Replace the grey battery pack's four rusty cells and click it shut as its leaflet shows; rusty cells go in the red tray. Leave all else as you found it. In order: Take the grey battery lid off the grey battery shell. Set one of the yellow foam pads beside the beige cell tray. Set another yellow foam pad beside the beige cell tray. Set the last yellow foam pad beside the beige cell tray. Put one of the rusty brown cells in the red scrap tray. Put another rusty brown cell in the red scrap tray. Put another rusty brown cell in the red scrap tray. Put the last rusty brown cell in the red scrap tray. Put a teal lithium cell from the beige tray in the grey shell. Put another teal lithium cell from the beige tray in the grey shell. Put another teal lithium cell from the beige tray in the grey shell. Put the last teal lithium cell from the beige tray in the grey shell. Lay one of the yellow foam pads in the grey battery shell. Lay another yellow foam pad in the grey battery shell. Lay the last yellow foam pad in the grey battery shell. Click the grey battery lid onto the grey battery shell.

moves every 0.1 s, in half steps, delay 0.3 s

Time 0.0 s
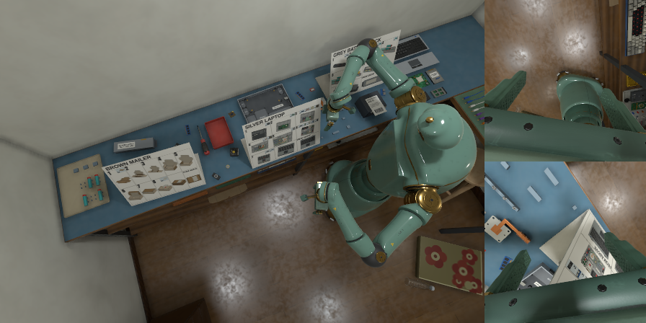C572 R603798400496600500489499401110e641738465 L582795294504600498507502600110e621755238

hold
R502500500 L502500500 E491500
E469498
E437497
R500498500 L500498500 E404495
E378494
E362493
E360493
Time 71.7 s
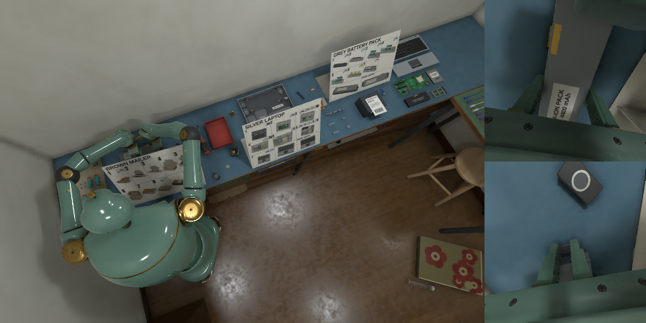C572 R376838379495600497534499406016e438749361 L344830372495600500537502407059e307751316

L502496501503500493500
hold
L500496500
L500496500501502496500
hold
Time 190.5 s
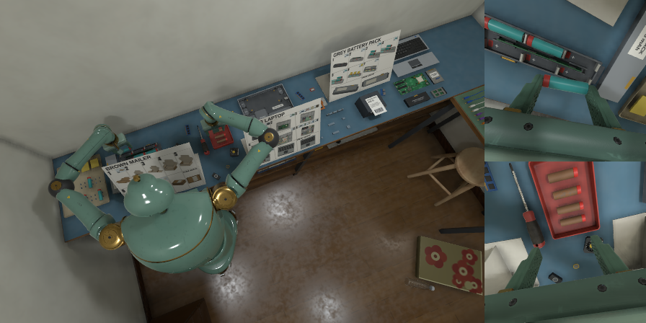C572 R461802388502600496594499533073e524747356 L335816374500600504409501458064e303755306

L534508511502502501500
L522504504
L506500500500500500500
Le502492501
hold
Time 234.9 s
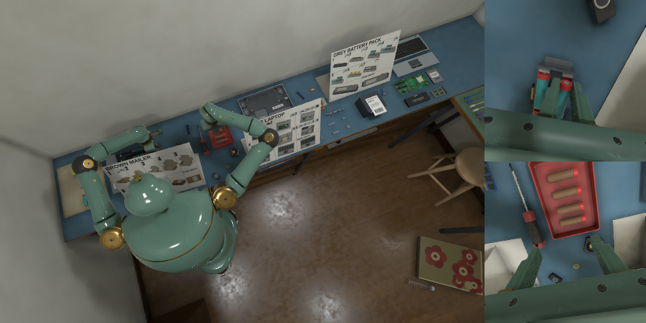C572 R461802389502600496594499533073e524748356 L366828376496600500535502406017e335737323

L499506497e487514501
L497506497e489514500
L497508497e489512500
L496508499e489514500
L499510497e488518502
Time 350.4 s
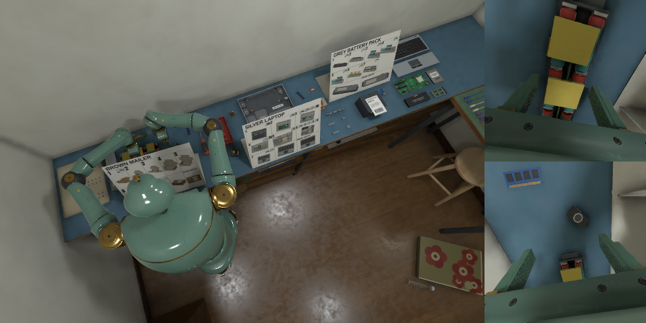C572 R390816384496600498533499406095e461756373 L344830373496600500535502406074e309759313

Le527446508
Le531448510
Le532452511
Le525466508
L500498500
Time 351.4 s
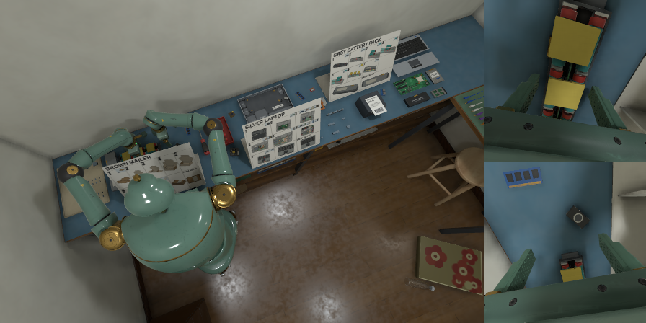C572 R390816384496600498533499406095e461757374 L344830373496600500535502406074e318741316

L531498510e508516512
L540498513e514520518
L544502515e514524518
L541500516e515522517
L533502509e512522513
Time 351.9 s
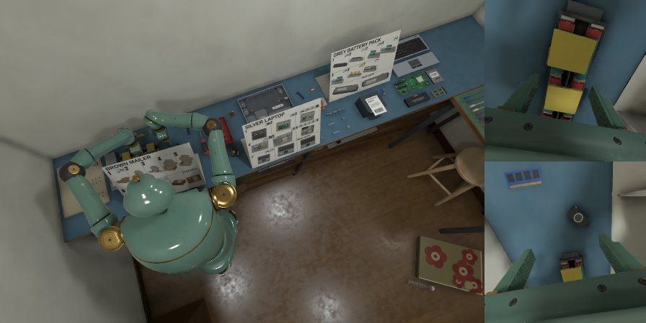C572 R390816384496600498533499406095e461757374 L349830375496600500535502406074e321744318

L524506505e507518509
L512506503
hold
hold
L501498498
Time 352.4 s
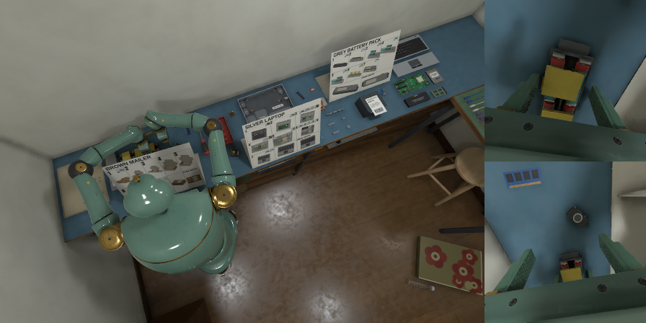C572 R390816384496600498533499406095e461757374 L358831378495600500535502406074e324749322

L500498500500500500497
L500500500500500500496
L501498498500500500497
L501498498
L500498500500500500497
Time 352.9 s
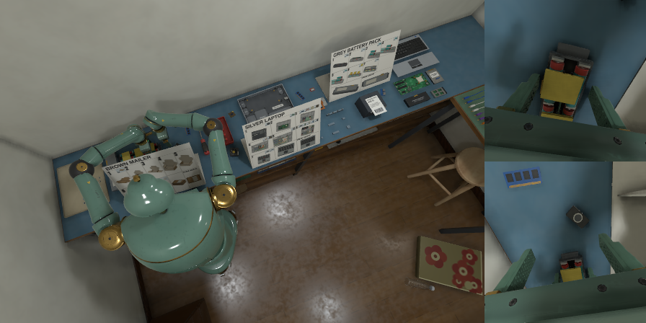C572 R390816384496600498533499406095e461756374 L358831378495600500535502406070e324749322

hold
L501500498500500500497
hold
L501498498500500500497
hold
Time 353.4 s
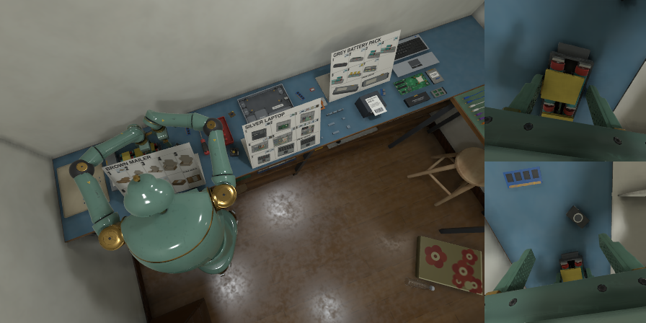C572 R390816384496600498533499406095e461756374 L358831378496600500535502406062e324749322

L500498500500500500497
hold
L501500498500500500497
hold
L500498500500500500497
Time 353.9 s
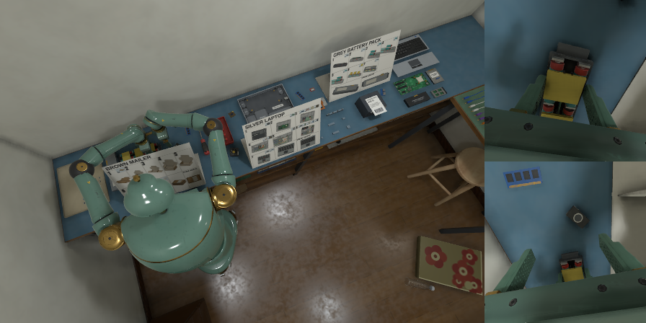C572 R390816384496600498533499406095e461756374 L358831378496600500535502406056e324749322

L500498500
L501498498502500501497
hold
L501498498500500500500
hold
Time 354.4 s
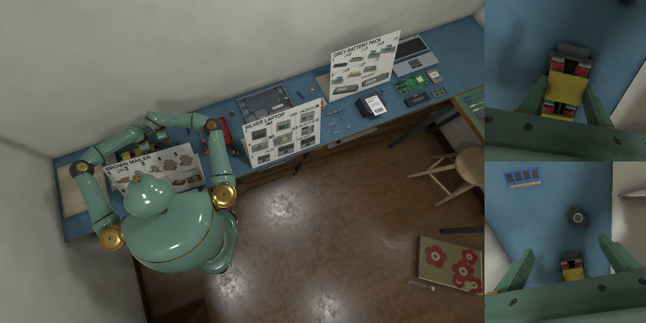C572 R390816384496600498533499406095e461756374 L358831378496600500535502406051e324749322

L500500500
hold
hold
L501498498500500500517
hold
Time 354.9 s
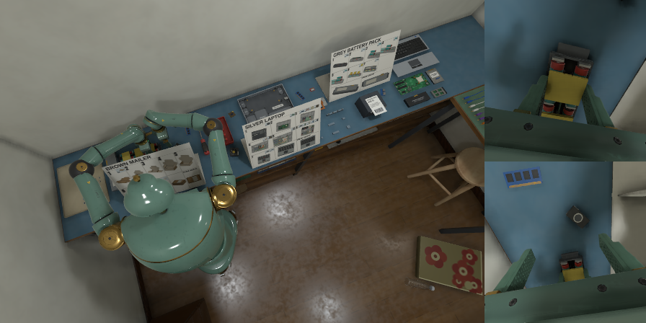C572 R390816384496600498533499406095e461756374 L358831378496600500535502406050e324749322

L501498498500500500505
L500490500
L500474500
L486470492
L462476481
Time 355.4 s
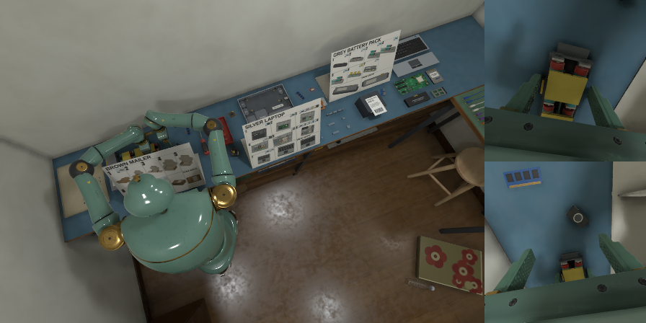C572 R390816384496600498533499406095e461756374 L358831378496600500535502406070e324748322

L443482475
L433488474
L431492473e457494462
L429496472e460494461
L429498472
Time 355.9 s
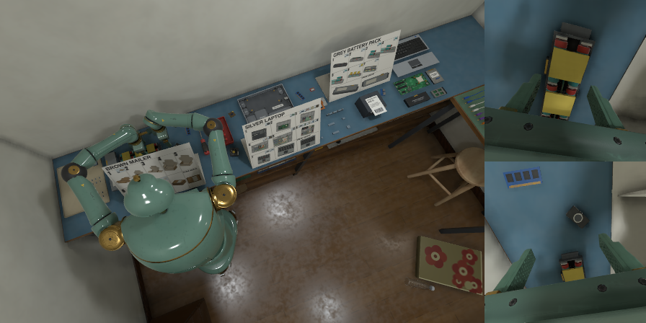C572 R390816384496600498533499406095e461756374 L347825374496600500535502406070e315745314

L430498477
L430496475
L431496469
L442496473500496500500
L460498482500490500500e479512472
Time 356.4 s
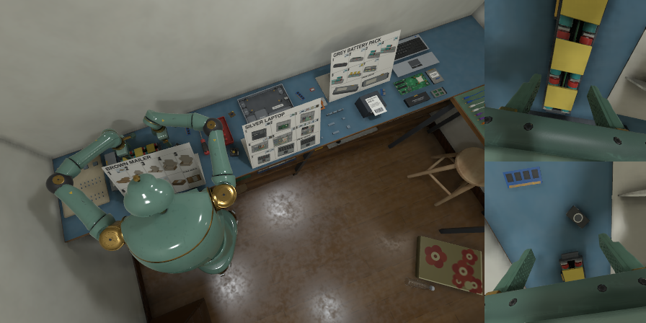C572 R390816384496600498533499406095e461756374 L329824368496600500535502406070e303745303

L473498487499480502500e486510482
L479496488499470502500
L481498488500466500500
L482498491500464500500
L484498492500464500500e492506488
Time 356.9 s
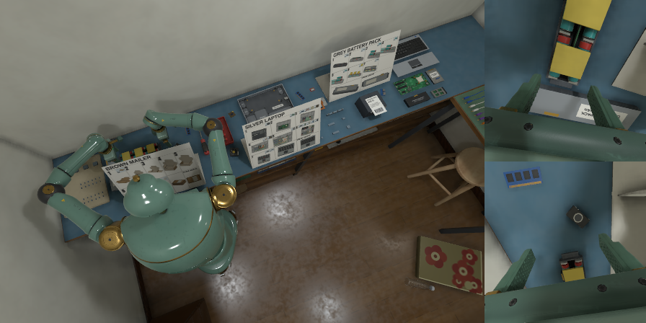C572 R390816384496600498533499406095e461756373 L316824362496600500546502411070e297747295

L486498492500464500500e492508488
L488500491500466500500e495502491
L492498493500466500500
L493500491500464500500
L492502493500464500500e494506489
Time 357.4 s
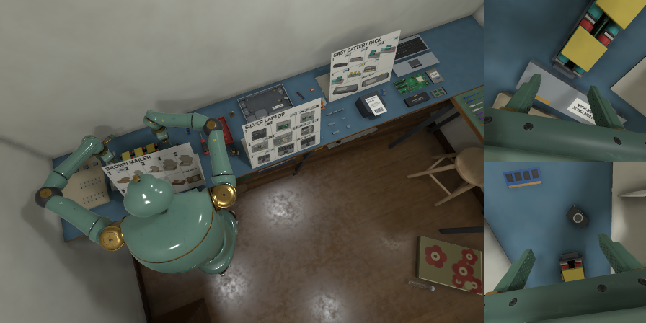C572 R390816384496600498533499406095e461756373 L311823359496600499573502432070e295748292

L490502492500464500500e492514493
L490500492500464500500e496502494
L490500492500466500500e497498492
L488498491500466500500e494506489
L491500486500464500500e492510488
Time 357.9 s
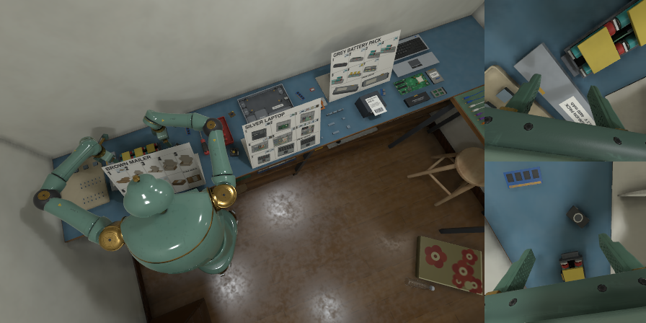C572 R390816384496600498533499406095e461757374 L309824356497600497593502464070e294748290

L493502484500464500500
L494502487500466500500
L499502487500466500500
L501504481500464500500e492510486
L503508475500464500500e489512479
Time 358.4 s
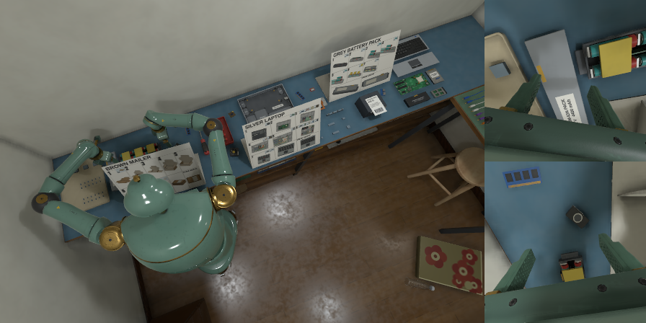C572 R390816384496600498533499406095e461757374 L307825353498600496600502495070e292749287

L504514469500464500500e491506479
L507516466500466500500e491506475
L508518469498474499500e490516477
L507518477500488500500e491520484
L504516489500496500500
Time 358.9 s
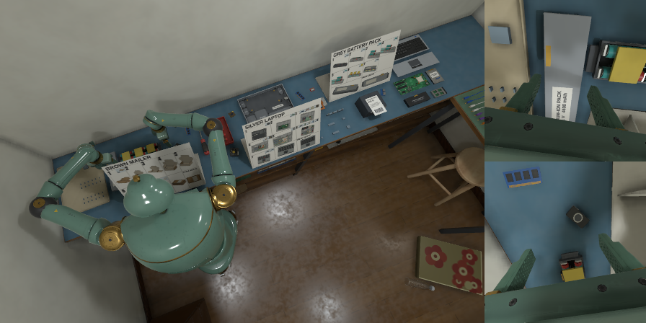C572 R390816384496600498533499406095e461756373 L308828345499600496595502532070e289751281

L501506496
hold
hold
L501500498
L502504501
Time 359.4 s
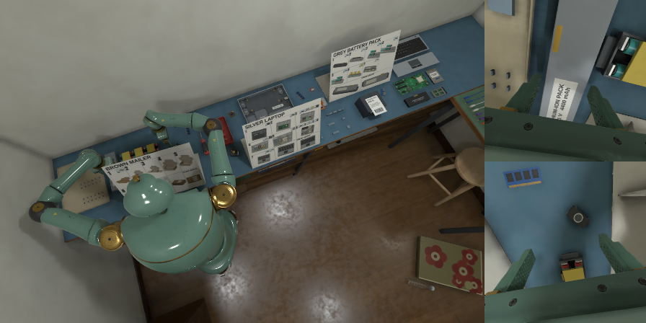C572 R390816384496600498533499406095e461756373 L309831342500600496593502538070e288754279

L500508500
L499510497500502500500
L499510497
L501508498
L501508498
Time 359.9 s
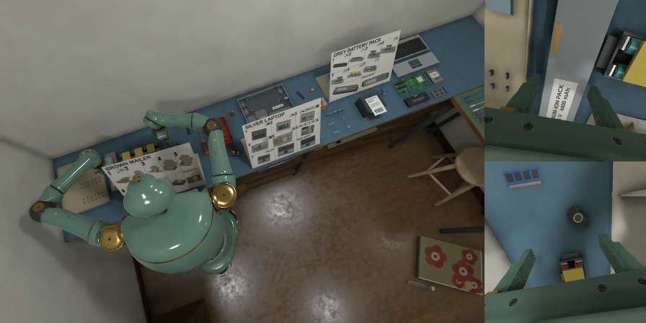C572 R390816384496600498533499406095e461756373 L309833342500600495593502537070e288754279

hold
hold
L500498500500500500460
L500498500500500500460
L500500500500500500460
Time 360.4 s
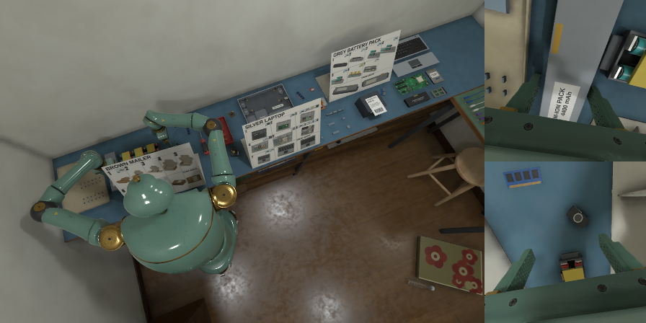C572 R390816384496600498533499406095e461756373 L309834342500600496593502537070e288755279

L501500498500500500490
L501500498500500500490
L501500498500500500490
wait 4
L500486500
L499474502
L497466512500506500500
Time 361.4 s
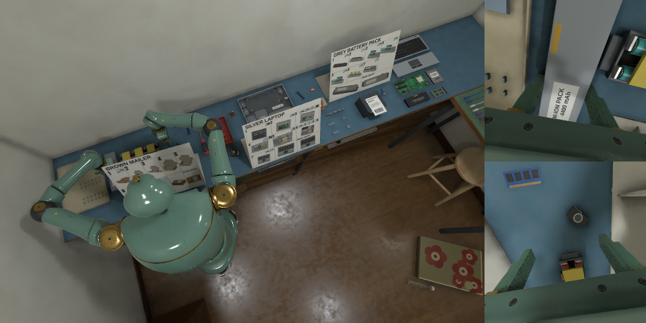C572 R390816384496600498533499406095e461756373 L309834341500600495593502537059e288755279

L493462523500512500500
L489468532500516500500
L487476538502520501500
L493482534502524501500
L501486526500526500500
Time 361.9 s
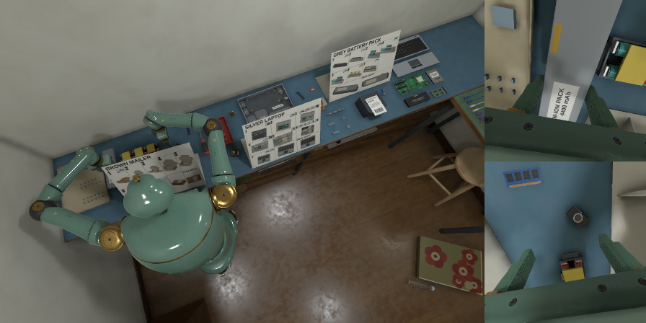C572 R390816384496600498533499406095e461756373 L307826346500600495596502529059e289752282

L509490521499528502500
L517492517502530501500
L518494514502532501500
L520496510500532500500
L520496510500530500500
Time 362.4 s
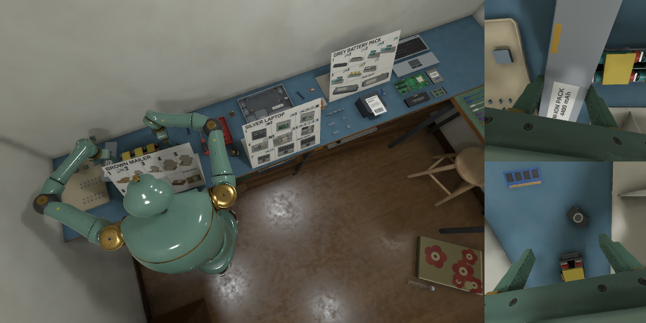C572 R390816384496600498533499406095e461756373 L308823355498600496600502500059e292753288

L520496510500530500500
L518498509500530500500
L519500507500530500500
L519498507500532500500
L519496507500532500500
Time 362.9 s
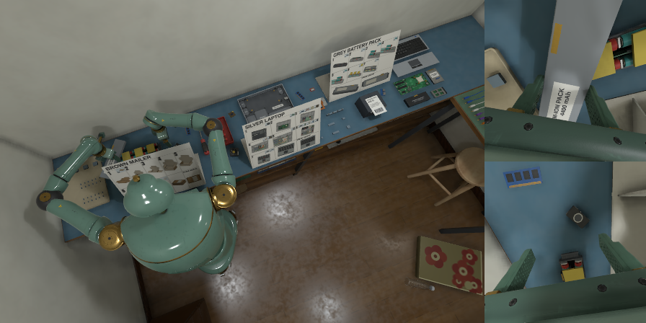C572 R390816384496600498533499406095e461756373 L312822358497600497596502471059e293754291

L518494509500530500500
L518496509500530500500
L520496510500530500500
L519496512502532501500e508498514
L519496512502532501500
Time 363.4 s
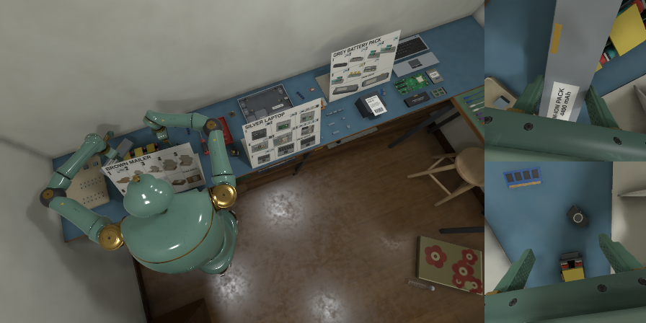C572 R390816384496600498533499406095e461756373 L317822361496600497582502443059e295755295

L522494511500530500500
L524494509500530500500
L528498511500530500500
L531500510500528500500
L535500509500526500500
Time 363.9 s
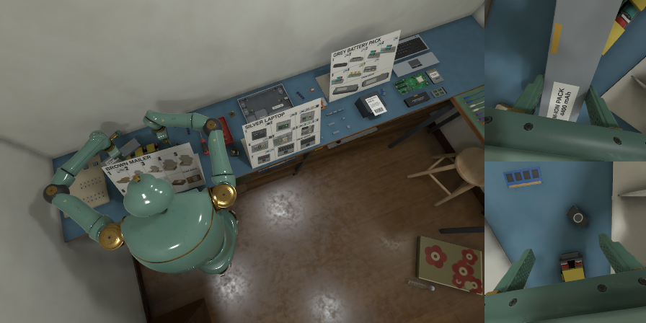C572 R390816384496600498533499406095e461756374 L323821365495600499562502421059e298755299

L542498512500522500500
L550498515501522498500
L552502516503522499500
L550508515502520501500
L535512509500512500500
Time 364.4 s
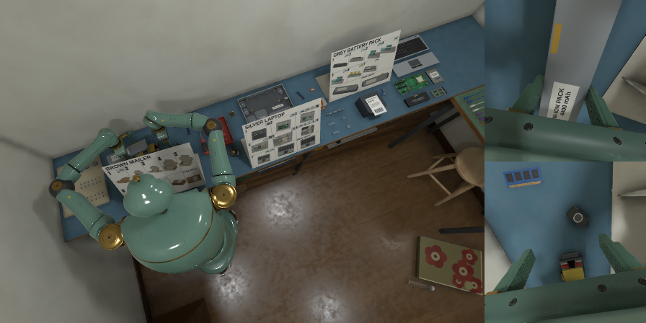C572 R390816384496600498533499406095e461756374 L333821369496600500543502410059e302757305

L517514505
L506510500
hold
hold
hold
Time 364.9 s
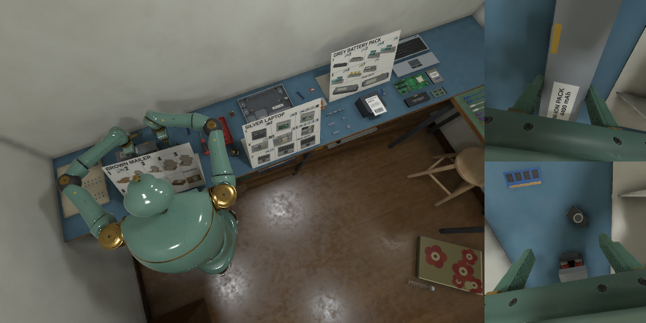C572 R390816384496600498533499406095e461756374 L341825372496600501535502406059e306759310

hold
L500502500
L497506501
L499506502
L499506502
L499506502
L500506500
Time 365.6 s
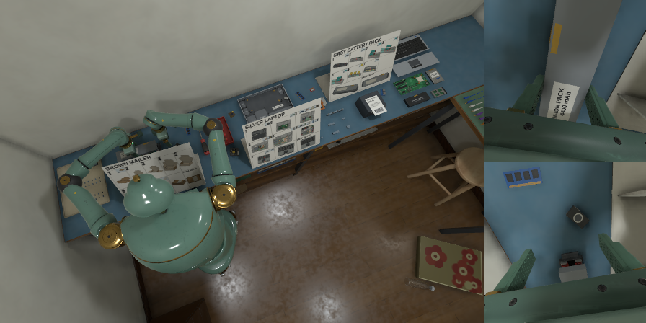C572 R390816384496600498533499406095e461756374 L341826372496600501535502406059e306760310

hold
hold
hold
hold
hold
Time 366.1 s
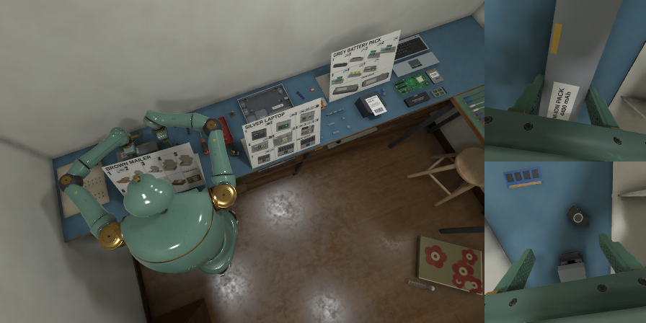C572 R390816384496600498533499406095e461756374 L341827372496600501535502406059e306761310

L501500498
L501500496
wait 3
L500500500
L500504500
hold
L501500498
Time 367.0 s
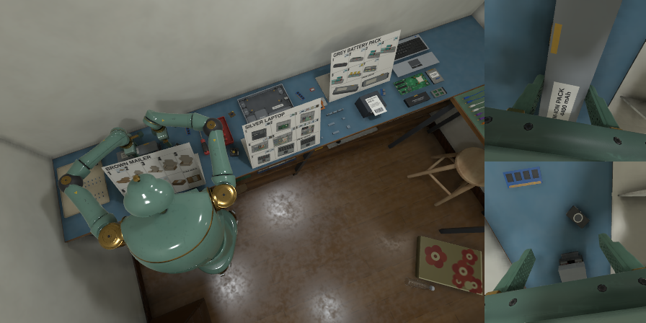C572 R390816384496600498533499406095e461756374 L341828372496600501535502406059e306761310

hold
L501500498
hold
hold
hold
L501500498
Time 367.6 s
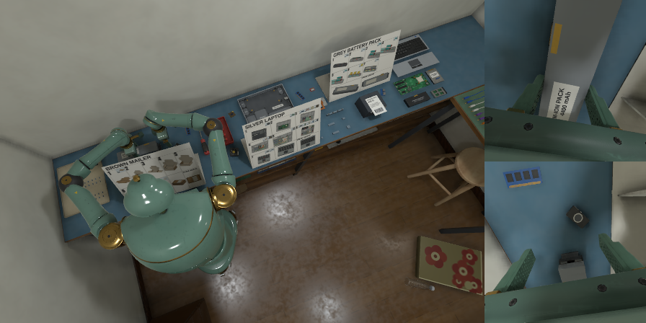C572 R390816384496600498533499406095e461756374 L341828372496600501535502406059e306761310

L501502498
L503504499
hold
hold
hold
hold
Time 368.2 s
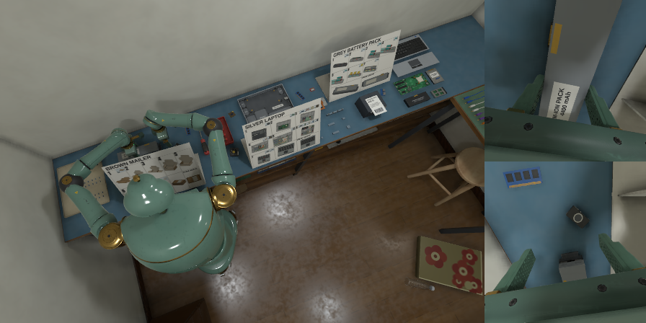C572 R390816384496600498533499406095e461756374 L341829372496600501535502406059e306762310

L498500499
L498502499
L499502497
L501502498
L501504498
L501504498
hold
L501500498
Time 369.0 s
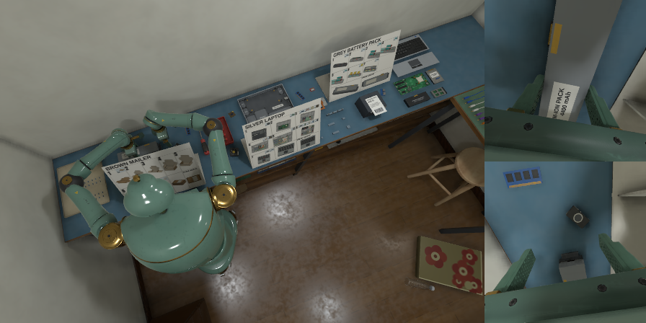C572 R390816384496600498533499406095e461756374 L341830372496600501535502406059e306762310

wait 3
L501500498
L501502498
L500506500
hold
L501508498
L501510498
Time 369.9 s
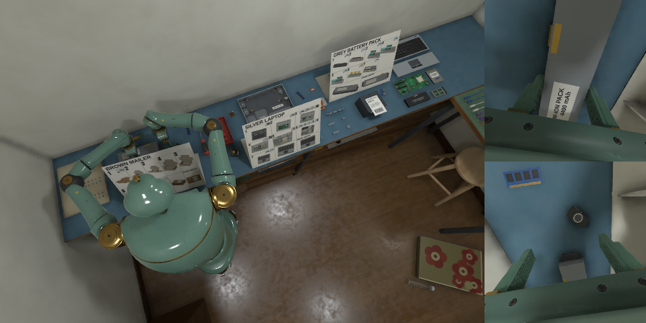C572 R390816384496600498533499406095e461756374 L341831372496600500535502406059e306763310

L501512498
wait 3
L500514500
L500516500
hold
L500518500
hold
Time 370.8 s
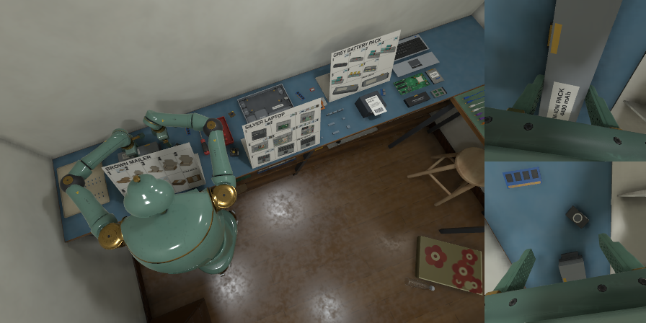C572 R391816384496600498533499406095e461756374 L341831372496600501535502406059e306763311

L500520500
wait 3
L500522500
hold
L497524501
hold
hold
L497520501
L497514501
L497510501
L497506501
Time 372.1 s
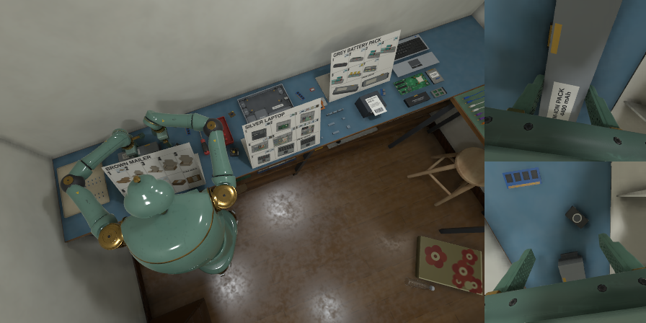C572 R391816383496600498533499406095e461756374 L341831372496600500535502406059e306763311

L499502502
L499498502
L499496502
L500492500
L501490498
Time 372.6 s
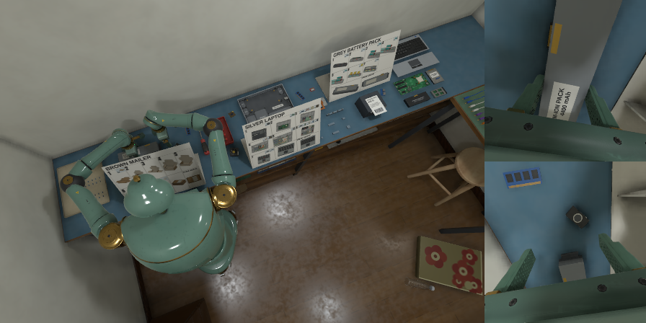C572 R390816384496600498533499406095e461756374 L341831372496600500535502406059e306763311

L501490496
L501490496
L501492498
L500494500
hold
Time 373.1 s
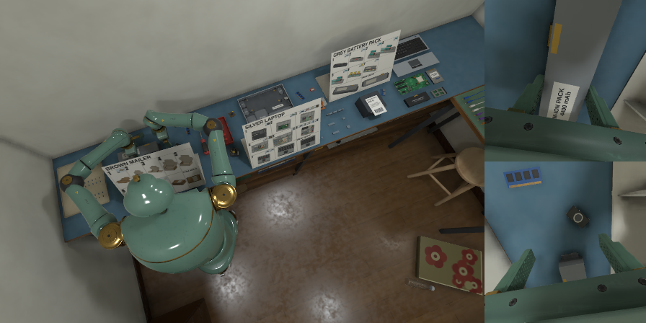C572 R390816384496600498533499406095e461756374 L341830372496600501535502406059e306762310

hold
hold
L499494502
L497490507
L492488514500504500500
L486488518500510500500e508494507
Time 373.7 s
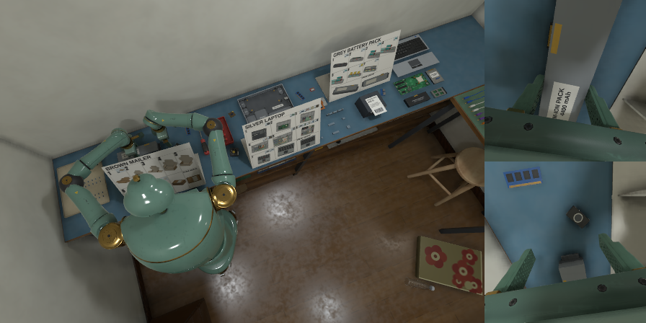C572 R390816384496600498533499406095e461756374 L341829372496600501535502406059e306762310

L484492519500512500500
L481494521502512501500
L481494521500514500500
L481496521500514500500
L484500519500512500500
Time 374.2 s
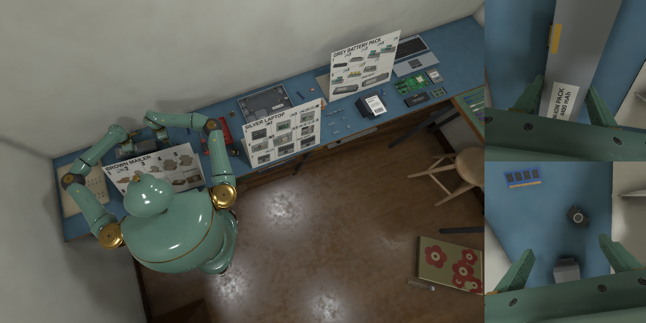C572 R390816384496600498533499406095e461756373 L337828378496600501526502404059e308762312

L487504516500510500500
L493504512502506501500
L495506507502502501500
L499506502
L500504500
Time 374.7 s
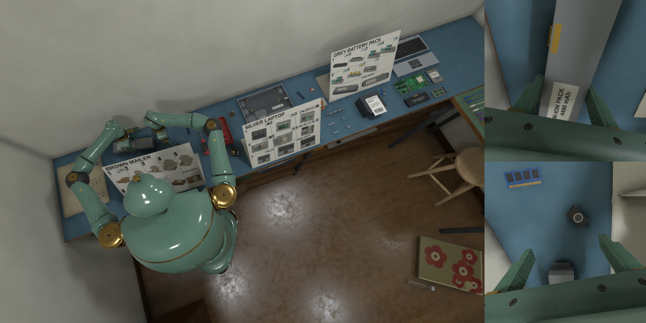C572 R390816384496600498533499406095e461756373 L333829384496600501516502401059e311765315

L503502499
L503502499
hold
hold
hold
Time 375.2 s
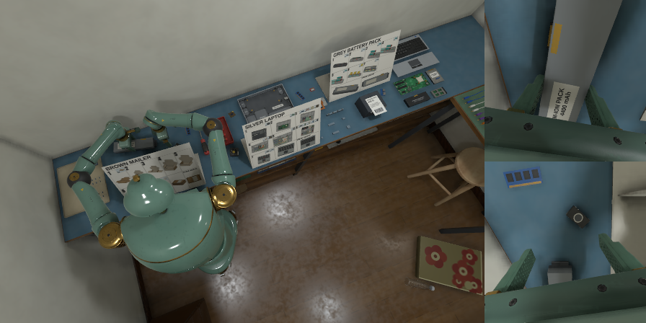C572 R390816384496600498533499406095e461756373 L333831384496600501516502401059e311766315

L501500498501500498517
hold
hold
hold
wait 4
L501490498
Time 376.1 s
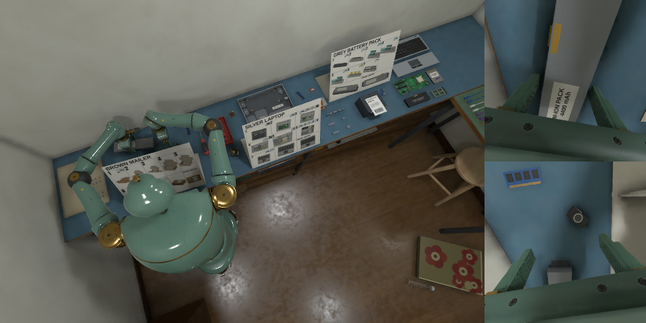C572 R390816384496600498533499406095e461756374 L333831384496600501516502401076e311766315

L500478500
L496464499500500500504
L494450498
L484448492
L467454485500496500500
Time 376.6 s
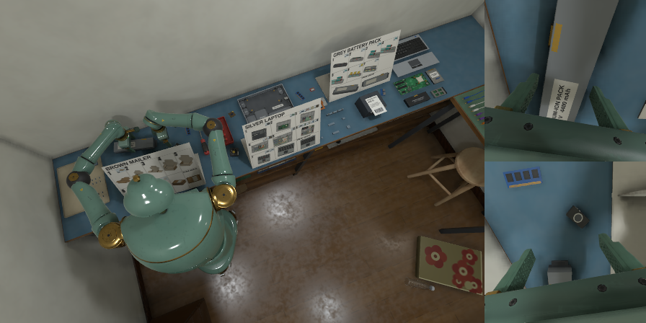C572 R390816384496600498533499406095e461756374 L333825384497600501516502401080e311764314

L454462480500494500505
L450466478
L451468477499496502500
L451468477499494502500
L451468477498494499505e482478474
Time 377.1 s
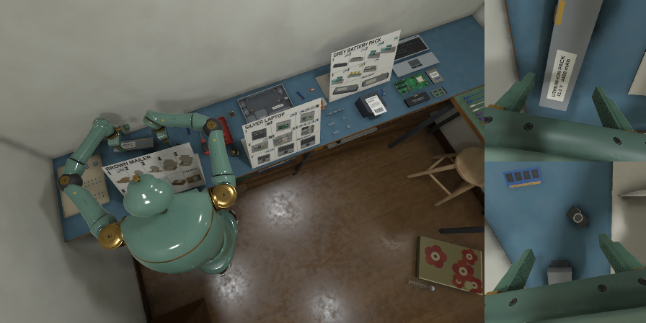C572 R390816384496600498533499406095e461756374 L323815380497600502519502402085e305758309

L450466480498496499500
L450468480499496502500
L451468477499494502500
L457470479500494500505
L465480484
